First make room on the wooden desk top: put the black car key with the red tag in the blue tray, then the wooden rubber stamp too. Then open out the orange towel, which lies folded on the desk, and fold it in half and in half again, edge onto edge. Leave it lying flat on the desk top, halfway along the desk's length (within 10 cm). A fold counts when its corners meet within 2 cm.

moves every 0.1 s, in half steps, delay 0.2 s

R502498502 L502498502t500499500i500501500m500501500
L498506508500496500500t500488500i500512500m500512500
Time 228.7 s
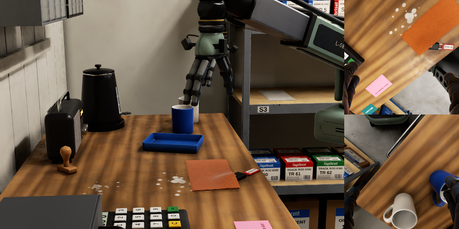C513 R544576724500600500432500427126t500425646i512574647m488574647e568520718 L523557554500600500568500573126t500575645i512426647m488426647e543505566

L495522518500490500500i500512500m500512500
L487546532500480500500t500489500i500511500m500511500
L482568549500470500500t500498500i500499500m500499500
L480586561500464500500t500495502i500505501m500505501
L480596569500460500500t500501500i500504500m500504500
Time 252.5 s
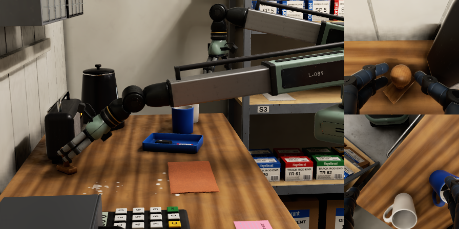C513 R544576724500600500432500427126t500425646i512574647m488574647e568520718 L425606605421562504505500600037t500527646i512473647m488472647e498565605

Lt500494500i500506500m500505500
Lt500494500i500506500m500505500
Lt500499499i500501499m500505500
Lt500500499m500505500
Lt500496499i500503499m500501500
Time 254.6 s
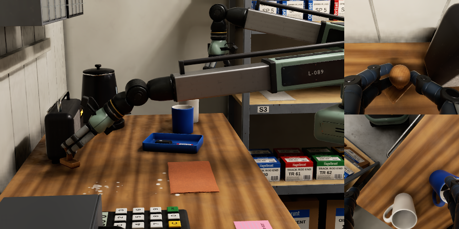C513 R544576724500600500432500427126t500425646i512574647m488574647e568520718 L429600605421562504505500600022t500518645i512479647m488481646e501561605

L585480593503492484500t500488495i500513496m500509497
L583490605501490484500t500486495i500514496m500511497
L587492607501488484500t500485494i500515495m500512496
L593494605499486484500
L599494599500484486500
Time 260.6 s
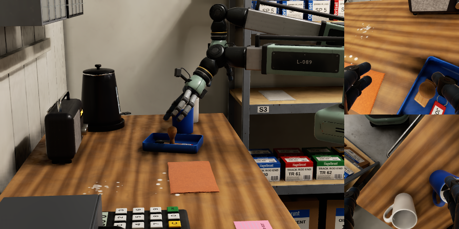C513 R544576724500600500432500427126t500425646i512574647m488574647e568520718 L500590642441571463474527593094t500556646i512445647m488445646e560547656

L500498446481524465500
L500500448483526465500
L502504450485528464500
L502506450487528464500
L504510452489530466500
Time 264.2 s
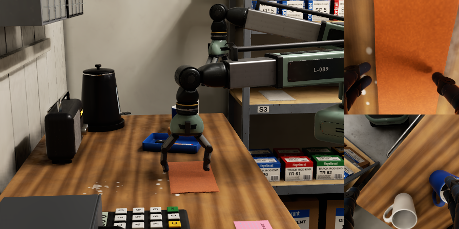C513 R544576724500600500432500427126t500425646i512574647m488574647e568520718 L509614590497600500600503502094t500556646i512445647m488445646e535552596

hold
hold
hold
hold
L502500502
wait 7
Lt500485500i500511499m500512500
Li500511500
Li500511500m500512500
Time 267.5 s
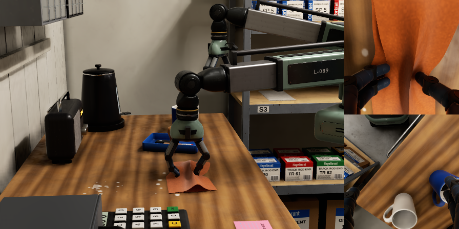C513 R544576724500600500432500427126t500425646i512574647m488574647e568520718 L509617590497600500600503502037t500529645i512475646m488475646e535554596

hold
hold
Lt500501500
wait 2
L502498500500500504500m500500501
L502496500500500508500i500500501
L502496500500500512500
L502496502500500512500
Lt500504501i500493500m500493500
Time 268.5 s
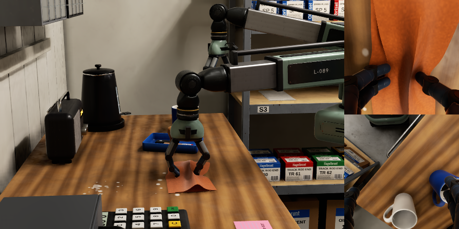C513 R544576724500600500432500427126t500425646i512574647m488574647e568520718 L509617590496600500600504502037t500529645i512475646m488475646e536554596

Lt500506501i500492500m500492500
L500500500498500502500t500506501
Lt500506501
L502500500t500505500
L500498500500500500500t500505500
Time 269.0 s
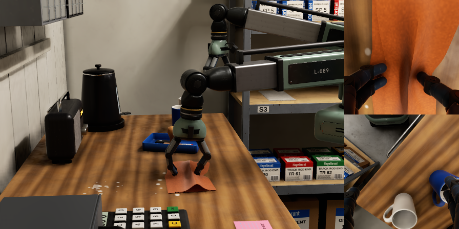C513 R544576724500600500432500427126t500425646i512574647m488574647e568520718 L509616590491600500600509502047t500532645i512468647m488469647e539554596

hold
L500498502
hold
Lt500501501
Lt500500501
hold
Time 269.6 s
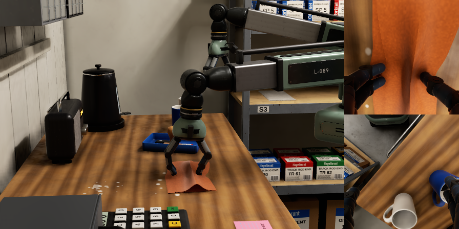C513 R544576724500600500432500427126t500425646i512574647m488574647e568520718 L509616590491600500600509502052t500537646i512467647m488467647e539554596

Lt500498500i500503500m500503500
Lt500488500i500512500m500512500
Lt500487500i500512500m500512500
Lt500487500i500513500m500512500
Lt500487500i500506500m500506500
Lt500494500i500506500m500506500
Lt500496500i500502500m500502500
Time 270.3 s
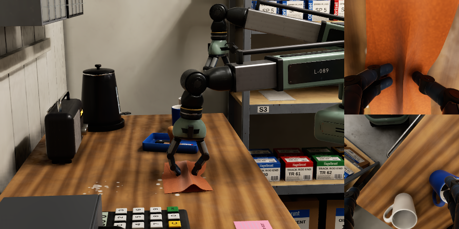C513 R544576724500600500432500427126t500425646i512574647m488574647e568520718 L509616590491600500600509502026t500523646i512480647m488480647e539554596

Lt500496498i500505499m500504499
Lt500494498i500505499m500505499
hold
Li500503499
hold
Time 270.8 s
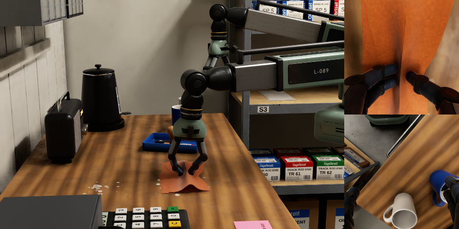C513 R544576724500600500432500427126t500425646i512574647m488574647e568520718 L509616590491600500600509502010t500514645i512486646m488486646e539554596

hold
Lt500501500
Lm500499500
Lt500501501i500500501
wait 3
L500496500500500494500
L498492500500500486500t500502500i500498500m500498501
L496486500501500476500t500508500i500491500m500492501
L492482500501498468500t500514500i500486500m500487501
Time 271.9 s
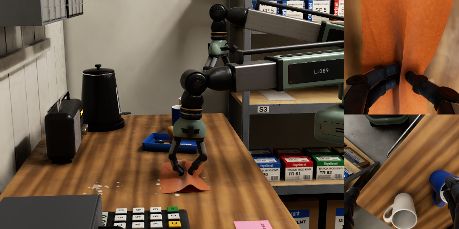C513 R544576724500600500432500427126t500425646i512574647m488574647e568520718 L509616590491600500600509502009t500514645i512488647m488487646e539554596

L492480498501498462500t500513500i500486500m500487500
L490480498501498458500i500491500
L490480498501498458500
L486482500501498460500
L476488501501498470500
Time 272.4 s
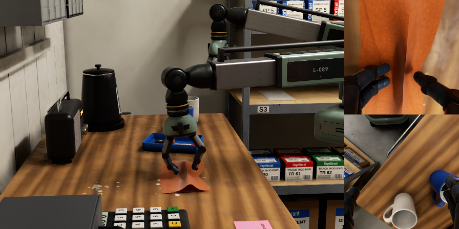C513 R544576724500600500432500427126t500425646i512574647m488574647e568520718 L508613590514599500599486503037t500528645i512474647m488474647e524552595

L464498499501500480500
L462510499
L470518499
L482514501
hold
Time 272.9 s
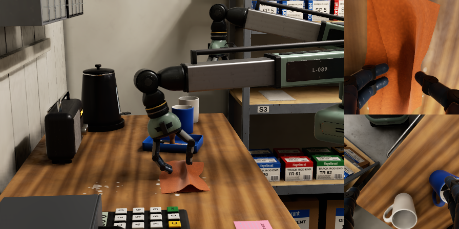C513 R544576724500600500432500427126t500425646i512574647m488574647e568520718 L502612589534594501594466503040t500529645i512472647m488472647e507553593

hold
hold
hold
L502500500
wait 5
L502500502t500500501
hold
hold
L512500502
L532500503t500499500
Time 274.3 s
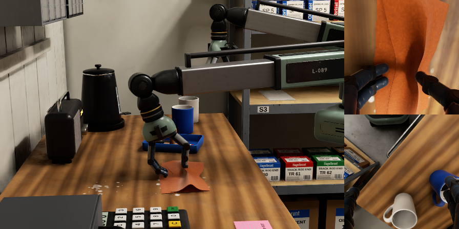C513 R544576724500600500432500427126t500425646i512574647m488574647e568520718 L500614589534594501594466503041t500530646i512472647m488472647e504555593

L556502502
L576500504
L588500503
L594498505
L596500505
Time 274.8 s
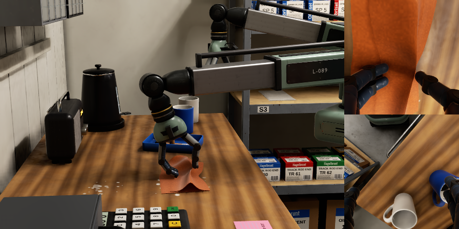C513 R544576724500600500432500427126t500425646i512574647m488574647e568520718 L509614590534594501594466503040t500529646i512472647m488472647e511555594

L596500505
L594500505
L594498505
L594500505
L594500505500500496500
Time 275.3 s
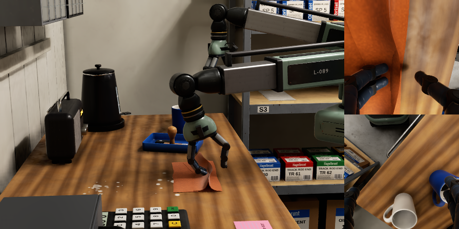C513 R544576724500600500432500427126t500425646i512574647m488574647e568520718 L529615591533594501594467503040t500529646i512472647m488472647e531555595

L594500505500500492500
L594498505500500488500
L594498503500500486500
L592500503499500484500
L586500503499500484500
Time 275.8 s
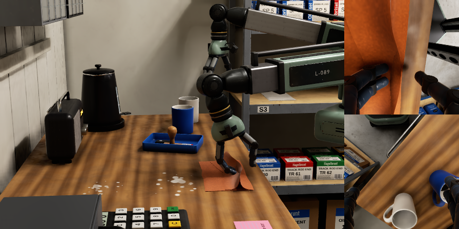C513 R544576724500600500432500427126t500425646i512574647m488574647e568520718 L549615591537593501593463503039t500529646i512473646m488472646e549556597

L574500504501500484500
L556500502
L532500501500500492500i500498501m500498501
hold
hold
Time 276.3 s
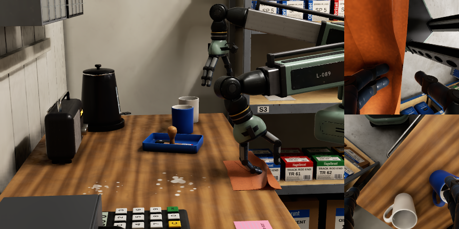C513 R544576724500600500432500427126t500425646i512574647m488574647e568520718 L565614592546589502589454503039t500529646i512473646m488473646e561557597

Li500497501
hold
Lm500497501
hold
Li500496501
Lm500497501
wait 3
Lm500496501
Li500496501
hold
Li500495501
hold
hold
L492502502
L480500501500500502500
L466502501m500496501
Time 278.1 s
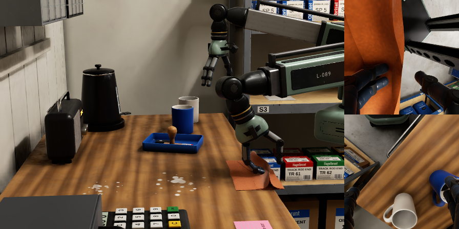C513 R544576724500600500432500427126t500425646i512574647m488574647e568520718 L566614592547588501588453503040t500529646i512472647m488472647e562557598

L456502499500500504500
L454502499500500504500
L456500499500500504500m500495501
L466500499500500504500
hold
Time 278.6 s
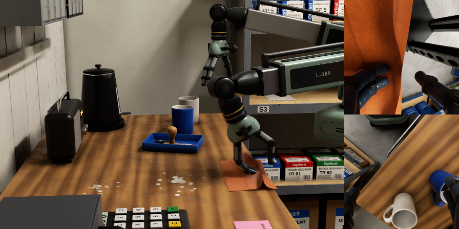C513 R544576724500600500432500427126t500425646i512574647m488574647e568520718 L559614592545589502589455503040t500529646i512472647m488472647e557557597

L490502500m500496500
Li500496500
hold
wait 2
L492486500
L480476501
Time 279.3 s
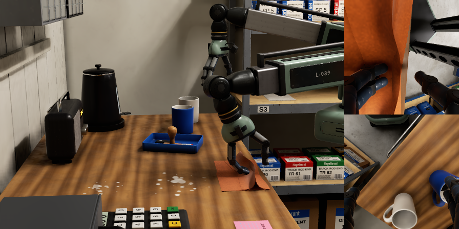C513 R544576724500600500432500427126t500425646i512574647m488574647e568520718 L556614592544590502590456503041t500529646i512471646m488471646e554557597

L458476499500500502500i500498501m500498501
L436486498500500504500i500502500m500502500
L424494498i500504500m500503500
L422500498500500504500
L440508500500500504500m500502500
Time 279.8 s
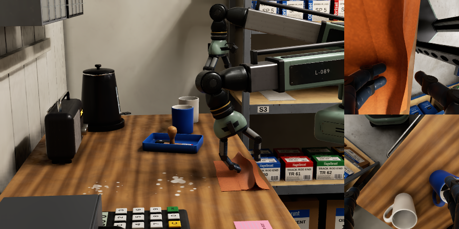C513 R544576724500600500432500427126t500425646i512574647m488574647e568520718 L549611591542591502590458503043t500529646i512469647m488469647e549554596

L462516499
L484514501
hold
hold
hold
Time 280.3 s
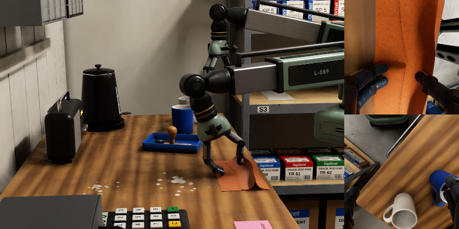C513 R544576724500600500432500427126t500425646i512574647m488574647e568520718 L539614591541591502591459503040t500529646i512472647m488472647e538556595

hold
L500500502
L500502502
hold
L500502500
L502502500
hold
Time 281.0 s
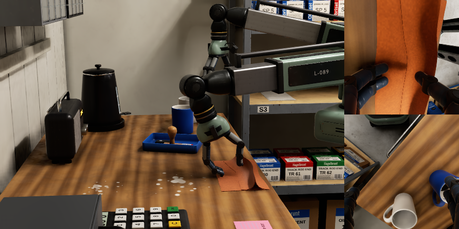C513 R544576724500600500432500427126t500425646i512574647m488574647e568520718 L538614591541591502591459503040t500529646i512472647m488472647e538556596

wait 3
Lm500499500
L500500502
hold
hold
Li500499500
L502502500m500498500
hold
Li500498500
hold
Lm500497501
hold
hold
L510500502i500497500
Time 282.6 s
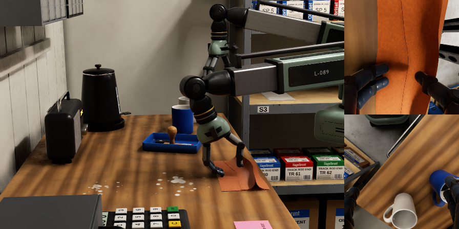C513 R544576724500600500432500427126t500425646i512574647m488574647e568520718 L538615591540591502591460503039t500529646i512473646m488473646e538557595

L528500503498500498500i500497501
L548500502500500496500m500497501
L562500504500500494500m500497501
L570500504
L574500504500500494500m500497501
L576500504500500494500
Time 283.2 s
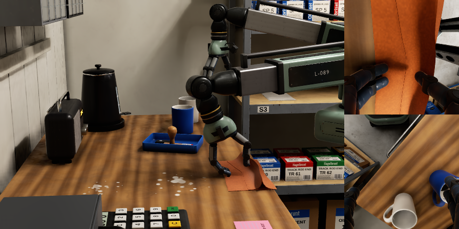C513 R544576724500600500432500427126t500425646i512574647m488574647e568520718 L544615591542591502591458503040t500529646i512472646m488472646e543557596

L576502504500500492500
L570502504m500497501
L564500502500500494500
L550500502
L530502501500500496500
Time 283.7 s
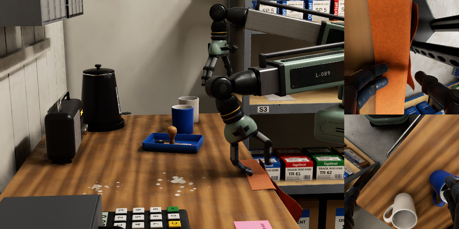C513 R544576724500600500432500427126t500425646i512574647m488574647e568520718 L559614592545589502589455503040t500529646i512472646m488472646e556557597

Li500499501
hold
hold
Lm500497501
hold
